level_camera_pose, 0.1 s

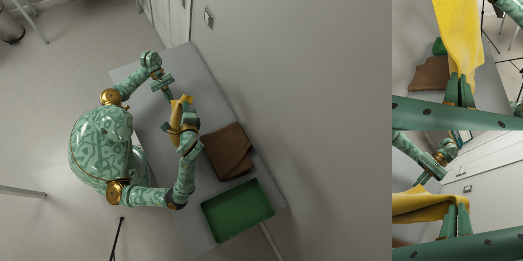R 12 866 401, -8 38 92, 11 -92 38, 5. L -53 1070 520, 47 48 -74, -88 33 -35, 3. Base. Camera 2224, 6 94 33, 100 -6 0
R503716350492538592511408538005 L487767380547548426412533465003 B500500500

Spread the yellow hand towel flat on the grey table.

R504717352503538593516408537004 L486765385553553434415538463001
